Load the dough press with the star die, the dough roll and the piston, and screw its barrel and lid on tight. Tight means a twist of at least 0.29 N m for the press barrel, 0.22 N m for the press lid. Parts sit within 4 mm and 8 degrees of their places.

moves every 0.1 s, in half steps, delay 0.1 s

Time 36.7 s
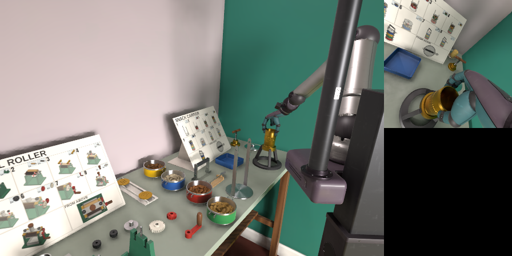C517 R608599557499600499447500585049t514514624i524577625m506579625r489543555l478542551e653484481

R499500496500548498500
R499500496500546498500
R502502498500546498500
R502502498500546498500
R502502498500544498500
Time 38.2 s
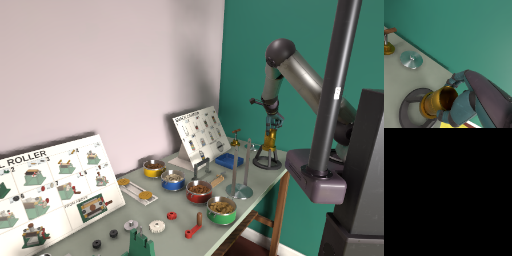C517 R608599557499600500579500561049t516514624i524578626m506579625r489543555l478542551e567508463

R502502498500638500500
R502502498498638500500
R502502498498638500500
R502502498498640502500
R501502496498640502500
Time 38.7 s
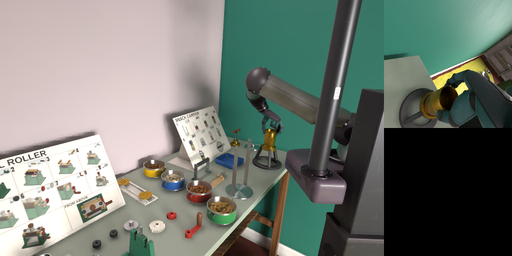C517 R609600557501600501594500466049t516514624i524578626m506579625r489543555l478542551e564527482

R501500496498634502500
R501500496498622502500
R503502497498602502500
R503502495498580502500e539508547
R503502495498556502500t501535491
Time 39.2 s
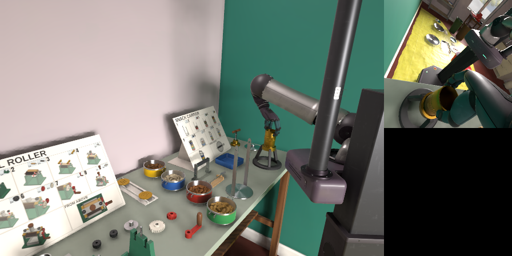C517 R609600557501600500538500407049t517514624i524578626m506579625r489543555l478542551e574531498

R503502495500532502500
hold
hold
hold
R502500498t500529494i498486498m500486497
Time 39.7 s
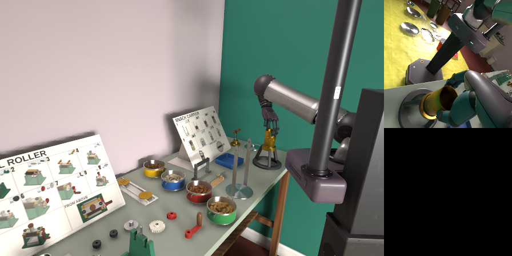C517 R609600557500600500513500401050t516513624i524578626m506578626r489543555l478542551e577532501

R502502498t500511499i499495499m500495499
R502500498t500499500i500501500m500501500
Rt500497500i500503500m500503500
R502498500t500496500i500505500m500505500
R502498500500496500500t499487499i500515499m500515499r500499502l500499501
R502498500500482500500t499489500i500512500m500511500r500498506l501498505
R502500498500464500500t499494500i500507500m500507500r500499505l500498504
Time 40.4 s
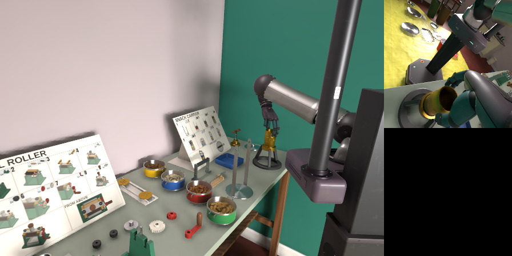C517 R609599557500600500514500401069t516504624i524588625m506589625r490542556l478542551e577532501

R502500498500440500500t499500500r500499507l501498506
R502502500502418500500m500499500l500500503
R502500500502394500500t500502500r500499505l500501503e445488430
R500500500500376500500t500501500r500500502l501500502
R500500498500366498500r500500502l501499502
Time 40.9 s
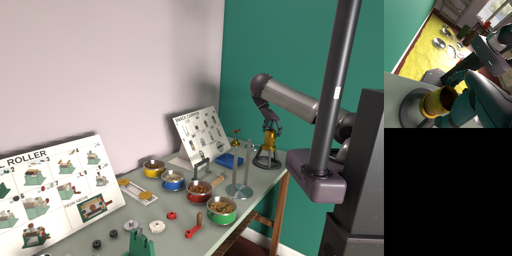C517 R609599557499600500570501428074t515502624i524591625m506592625r490540565l478540558e569529491

R500500498500362498500
R501502496502360498500e465442381
R501502496502360498500
R499502496502360498500
R499500496502360498500
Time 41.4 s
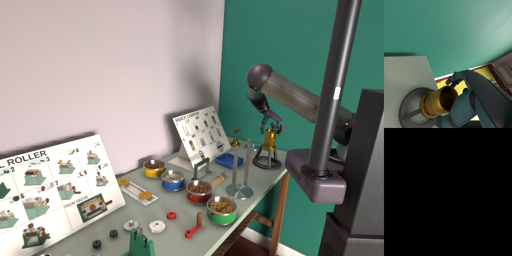C517 R608600557499600500598501521074t515502624i524591625m506592625r490540566l479539559e563517468

R499502496502360500500
R499502494502364500500
R499502496502380500500
R501502496502400502500
R502502498502416502500
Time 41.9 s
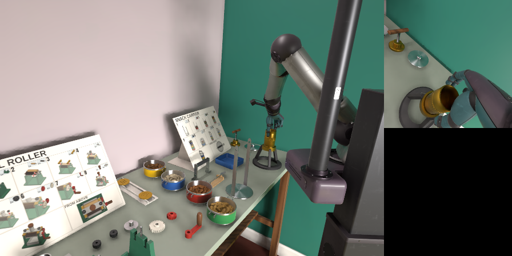C517 R608600556500600499548501588074t515502624i524591625m506592625r490540566l479539559e579495464

R502502498502426502500
R500500500502438502500
R500498500502448502500
R502500500502454502500
R502502498502456502500
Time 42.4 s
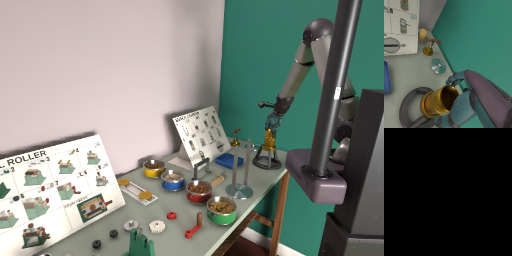C517 R608600556501600499498501600074t515502624i524591625m506592625r490540566l479539559e614480473

R502502498500456502500
R502500498500456502500
R502500500500454502500
R502502500500452502500
R500502500500452502500e626524523
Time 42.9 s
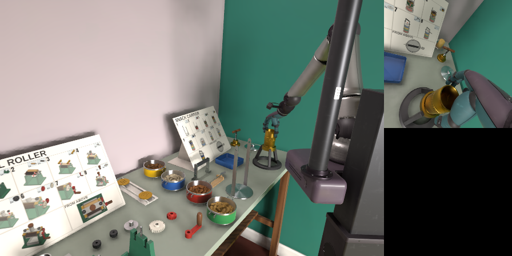C517 R608600556501600500465500594074t515502624i524591625m506592625r490540566l479539559e640480479

R500502500500452502500
R500500498500450502500e607534519
R500502498498436502500
R500502498498410502500
R502502500500384502500e651610550
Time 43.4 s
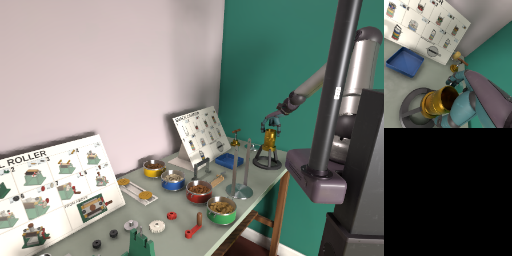C517 R608600556501600500434501575074t515502624i524591625m506592625r490540566l479539559e659486482

R504502501500368502500
R504504499500362502500
R503506497500360502500
R505508497500360500500
R503508497498360500500
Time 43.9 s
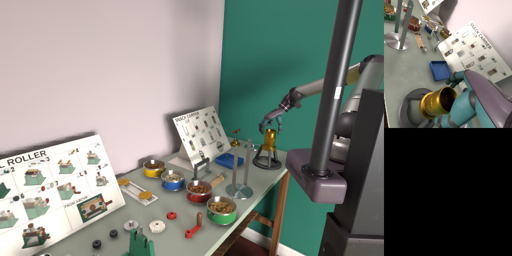C517 R608599556500600501400500490074t515502624i524591625m506592625r490540566l479539559e682509495

R502508500498360498500
R500508500498360498500
R500508500499360496500
R500508500499360496500
R500506498499364496500
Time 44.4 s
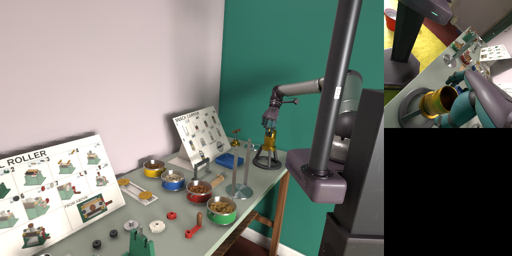C517 R609600557498600501456500410074t515502624i524591625m506592625r490540566l479539559e671526513

R500504498499376496500e418516537
R500504498499396496500
R498504498501418496500
R497502497501442496500
hold
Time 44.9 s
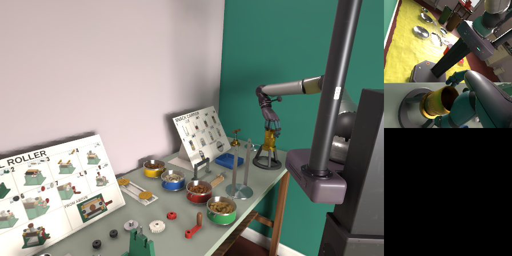C517 R609600557499600500536501407074t515502624i524591625m506592625r490540566l479539559e655528520

hold
R502502498500496498500
hold
hold
R500502498500502500500t500505500i500496500m500495500
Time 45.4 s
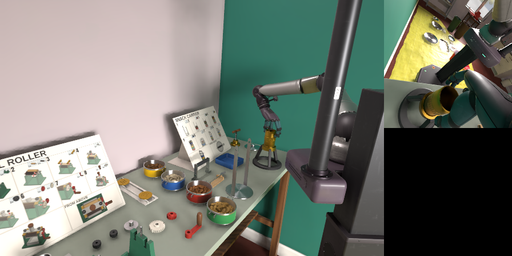C517 R609600557500600500542500409074t515502624i524591625m506592625r490540566l479539559e654528521

Rt500512500i500488500m500488500
R498502498500504500500t500512500m500488500
R498502498500504500500t500511500i500488500m500488500
R498502498500504500500t499500500i500495500m500495500
R500502498500508500500t500504500i499498500m500497499
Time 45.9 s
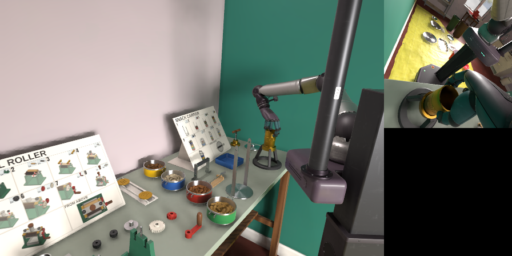C517 R608600557500600500540500408053t515512625i524580626m506580626r490540566l479539559e654528521

R500502500500520500500t501518498i498492499m500492498r500500497l500500498
R500502500500536500500t502531494i498486498m500486496l501500497
R502502498502560500500t503534492i498483497m500483495
R502502498502582500500t503535491i498480496m500481494r500500497l501501497e546504488
R502502498500606500500
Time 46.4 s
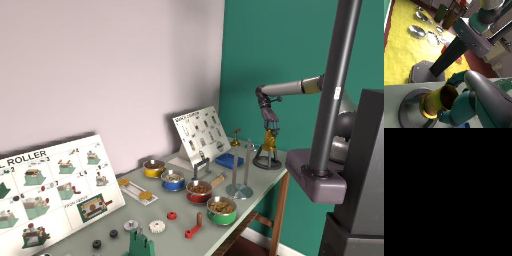C517 R608600557500600500517500401050t515514624i524579626m506579625r490540564l479539557e656529520

R502502498500624502500r500500497l500500498
R502500498500634502500r500500497l500500498
R502500498500638502500
R502500498500638502500r500501497l500501498
R502500498500640502500
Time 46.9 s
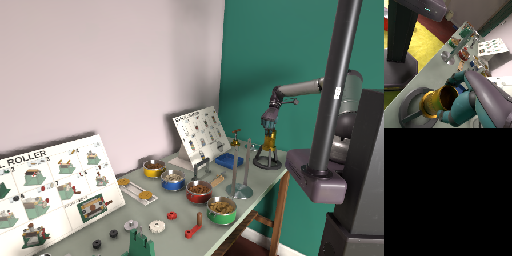C517 R608600557501600500433501426049t515514625i525578625m506579625r490540559l479540553e671525513

R502500498500640502500
R502500498500640502500t504535490m499482495r500501498l500501498
R502500498500638502500
R499502496502638502500
R499502496502638500500
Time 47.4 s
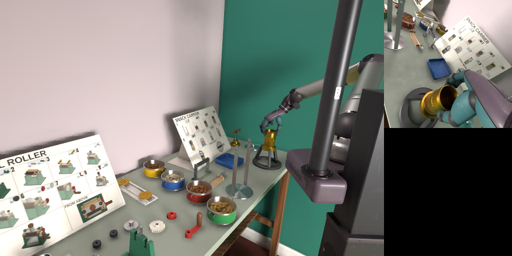C517 R608601557500600499404500528049t515514624i525578625m505579625r490542556l478541551e680504492

R499504496502634500500t505535491r500502499
R502502498502610500500
R502502498502582500500
R502502498502560500500
R501502496502552498500
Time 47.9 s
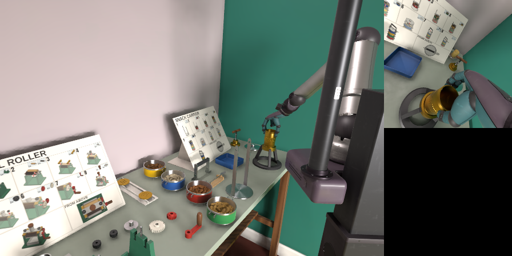C517 R608601557499600499446500584049t515514624i525578625m505578625r490543556l478541551e657486483

R499502496502550498500
R499502496502548498500
R499502496502546498500
R499502496500546498500
R499502496500544498500
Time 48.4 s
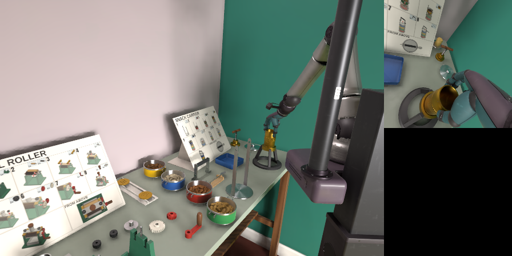C517 R608601557499600500479500598049t515514624i525578625m505578625r490543556l478541551e632480478

R499502496500544500500
R499502496502544498500
R499504496500546498500e371528463
R499504496500556498500e357542458
R499504496500566498500e355558455
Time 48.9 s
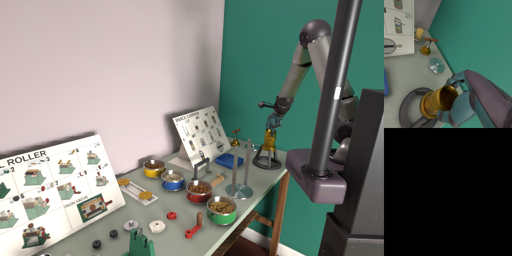C517 R608601557499600500513500599049t515514624i525578625m505578625r490543556l478541551e606482472

R499502496500574498500
R499504496499588496500
R500504498500608498500
R497502497500626498500
R497502497500636498500
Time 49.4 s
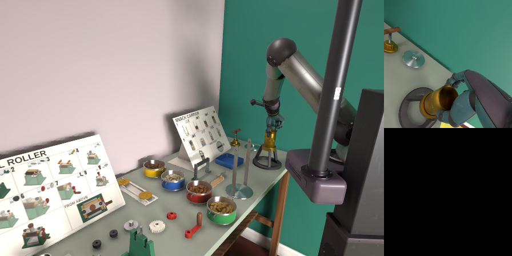C517 R609601557499600500576501565049t516514624i525578625m505578625r490543556l478541551e570505463

R497502497500638498500
R498504498498638498500
R500504498498638498500
R500504498498638500500t503535490i497481496m501483496
R500504498498638500500
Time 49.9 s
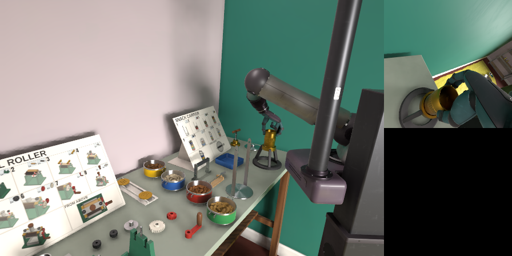C517 R608601557500600501596500471049t516514624i525578625m505578625r490543556l478541551e562527478

R500502498496638501500
R500502498497632503500
R502502498497620503500
R502502498498598502500
R502502498498576502500e536510543
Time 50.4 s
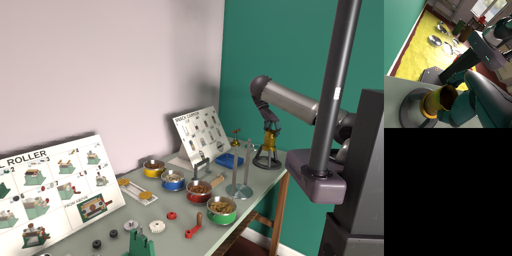C517 R608601557501600500535500406049t515514624i525579625m505578625r490543556l478541551e574533498

R502502498498550502500
hold
R501502496500510502500
hold
hold
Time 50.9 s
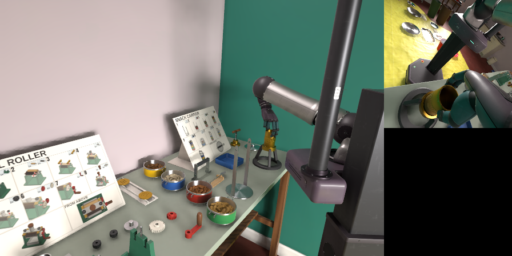C517 R608601557500600500514500401049t515514624i524578625m505578625r490543556l478541551e576534501

hold
R502500498t502526495i498487498m501488497e504490501
Rt500508500i499496500m500496500e508484500
R502498498t500499500i500501500m500501500
R502496498t500497500i500503500m500503500e510480500
Rt500495500i500506500m500506500
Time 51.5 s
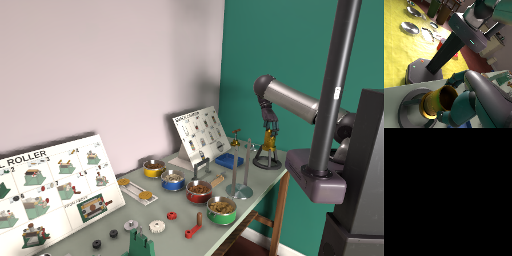C517 R608601556500600500514500401053t516511624i525579625m505579626r490543556l478541551e578531501

R502496500500498500500t500487499i499515499m500515499r500499502l500499501
R502498500500484500500t500489500i499512500m500511500r500498506l501498505
R502498500500464500500t500494500i499506500m501506500r500498504l500499504
R502500498500438500500t500501500r500498507l501499506
R502500498500418500500
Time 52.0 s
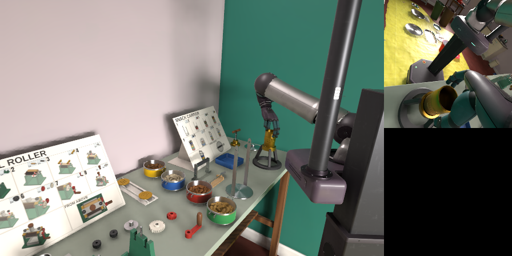C517 R608600557500600500525500403077t515500624i524593625m506592625r490541560l478540555e576530499

R502502498500394500500r500499505l501499504
R502502498502376500500l500500502e441472409
R499502496502366500500
R500500498502362498500l500500501
R502500498502360498500
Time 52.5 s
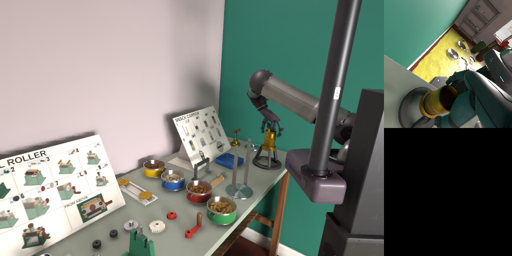C517 R608600557499600500583501444074t515502624i524592625m506591625r490540566l479539559e568525486

R502500498502360498500
R502502498502360498500
R502502498502360498500
R503504497502360498500
R503504495502364500500
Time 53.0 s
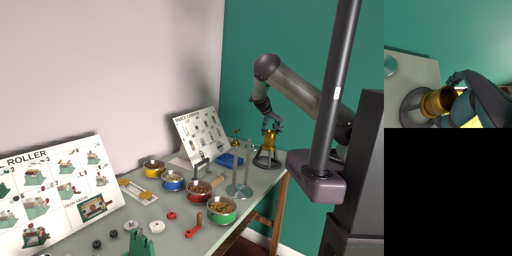C517 R608601557499600499591501540074t515502624i524592625m506591625r490540566l479539560e567509466

R501502496502380500500
R501500496502400502500
R502500498502414502500
R502502498502426502500
R502500500502436502500
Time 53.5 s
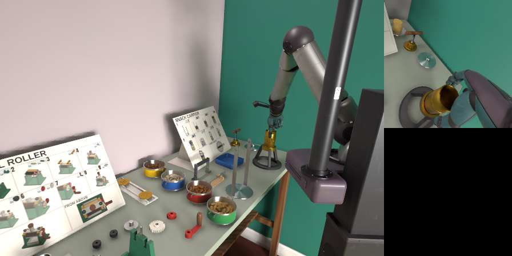C517 R608601556500600499525501597074t515502624i524592625m506591625r490540566l479539560e600484470

R502500500502446502500
R502500500502454502500
R502502500500456502500
R502502500500456502500
R502502502500456502500
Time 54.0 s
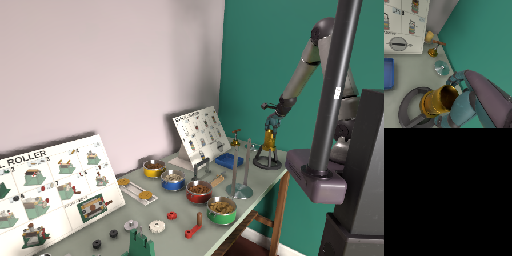C517 R608601556501600500490500600074t515502624i524592625m506591625r490540566l479539560e620480475

R500502500500454502500
R500502500500452502500
R500502500500452502500e632528524
R502500500500452502500
R500502500500452502500e613540518
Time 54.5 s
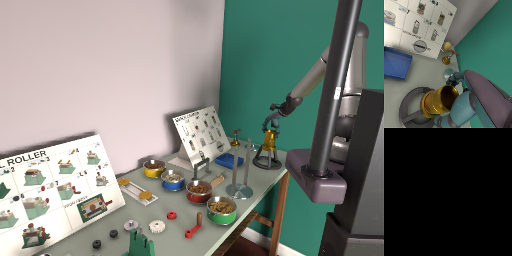C517 R609601556501600500457500590074t515502624i524592625m506591625r490540566l479539560e647482481

R500504498498436502500
R500504498498410502500
R502500500500386502500e664630547
R505498503500370502500
R502500502500364502500
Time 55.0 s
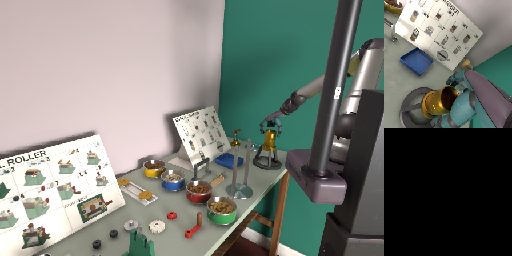C517 R608601556501600499417501556074t515502624i524592625m506591625r490540566l479539560e676498487

R500504500500360502500
R502508498498360502500
R500510498498360500500
R499510496498360498500
R499508496500360498500
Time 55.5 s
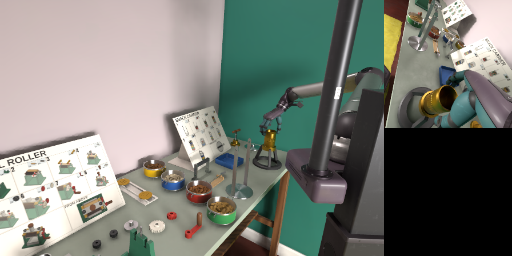C517 R609600557499600501412500452074t515502624i524592625m506591625r490540566l479539560e681527508

R499506496499358496500
R497506497499358496500
R497506497499364496500
R497502497499378496500
R497500497499396496500e435502523
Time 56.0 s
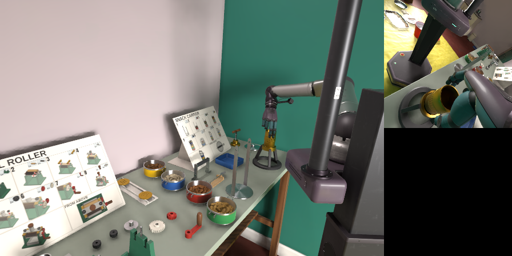C517 R609601557498600501494501400074t515502624i524592625m506591625r490540566l479539560e662532520

R497500497499418496500
R497502497499442496500
R499502496501468496500
hold
hold
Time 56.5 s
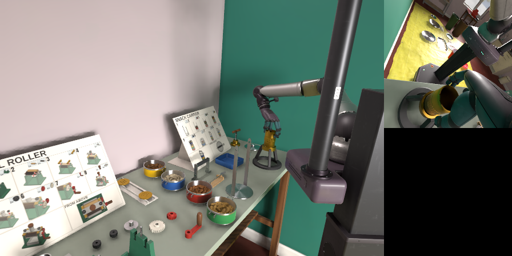C517 R609601557499600500541500409074t515502624i524592625m506591625r490540566l479539560e656532522

hold
R500502498500502500500t500506500i500495500m500495500
Rt500513500i500488500m500488500
R500502498500504500500t500513500i500488500m500488500
R500502498500504500500t499512500i500488500m500488500
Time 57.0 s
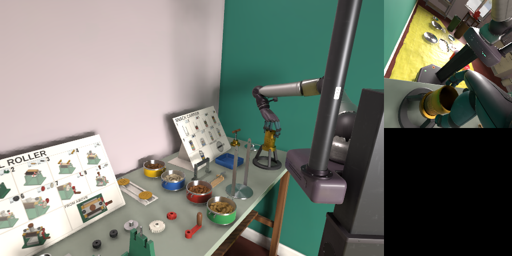C517 R608601557500600500541500409058t515510624i524584625m506584626r490540566l479539560e656532522

R502500498500504500500t500502500i500501500m500500499
R502500498500506500500t501514498i499496499m500495498r500500498l500500498
R502500498500520500500t502527495i499489499m499489497r500500497
R502502498500538500500t503534492i499485498m499485496l501500497
R502502498500562500500i499485498r500500497l501501497
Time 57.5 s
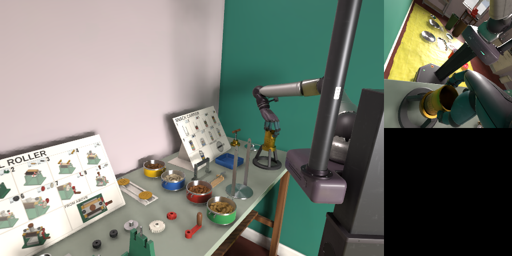C517 R608601557500600500537500407051t515514624i523580625m506580625r490540564l479539558e656532522

R503502497500584500500t503536491i498482497m500482496r500500497
R503502497500608500500l501500498e567502477
R503502497500624500500r500500497l500500498
R502502498500636502500t505536491l500500498
R502502498500640502500
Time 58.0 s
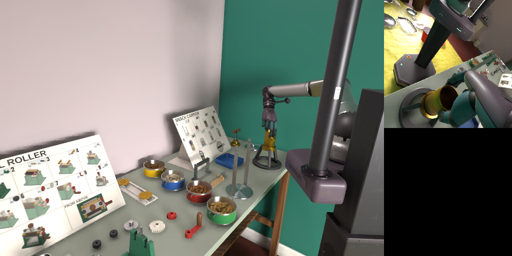C517 R608601557501600500467500406050t513514624i523579625m506579625r491540560l479540554e670531516

R502502498500642502500r500501498l500501498e599456422
R502502500500642502500
R502502498500642502500
R502502498500642502500t505536490m499483495r499501499l500501499
R502502498500642502500
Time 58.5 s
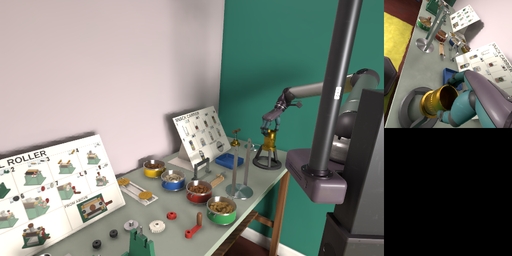C517 R608601557501600500405501469050t515514624i524579625m506579625r491541558l479541552e684522503

R499502496500640502500
R499504496500634502500r500501499
R499504496500626500500
R501504496502608500500
R502502498502584500500
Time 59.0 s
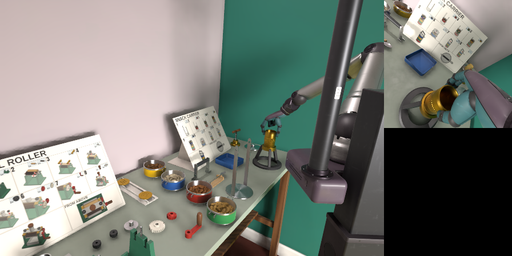C517 R608601557500600499422501562050t515514624i523579625m505578625r490542556l478542551e673496487

R502502498502564500500
R500502498502552500500
R499502496502550500500
R499502496502548500500
R500504498500548500500
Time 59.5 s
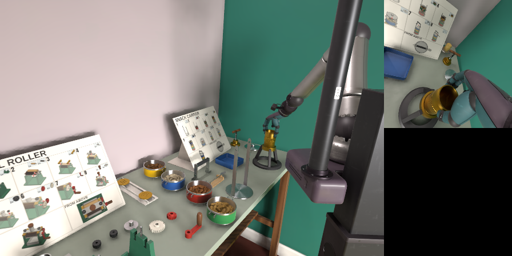C517 R609601557500600499462500592049t515514624i523579625m505578625r490542556l478542551e644482481

R500504498500548498500
R500504498500548498500
R498504498502546498500
R498504498502546500500
R498504498502546500500t503536490m501484496r500501499
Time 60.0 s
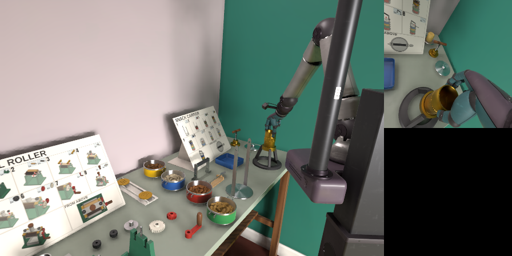C517 R609601557499600500498500600049t515514624i523579625m505578625r490542556l478542551e612481474

R498504498500556500500e362542461
R498504498500568498500
R500504500500578498500e342578453
R500504500500592498500
R500504500500610498500e354618469
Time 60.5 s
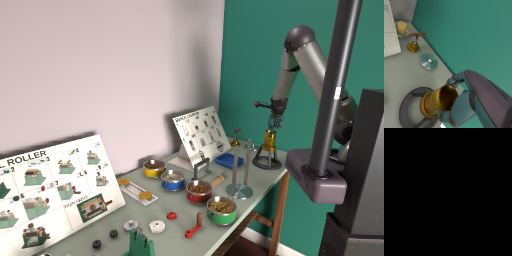C517 R609601557499600500537501593049t514514624i524579625m506579625r490543556l478542551e588490467

R500504500500626498500
R498504500500636498500
R500504500500640498500
R500504500500642498500
R500504498500640500500
